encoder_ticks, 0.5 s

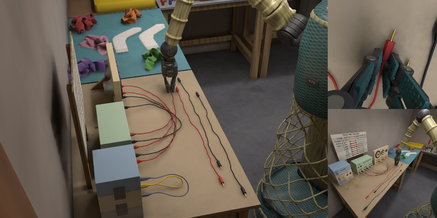R joints 147 36 -32 115 -25 -19 98, 485 -638 18, -1 -1 -100, -86 50 0, 13. Torso joints 621. Base. Camera 1555 804 1193, -47 -66 -59, -80 60 -3
3717,2461,1685,3358,1761,1830,3161,13,621,0,0,2048

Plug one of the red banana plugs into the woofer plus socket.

3752,2440,1683,3363,1751,1798,3128,0,621,0,0,2048
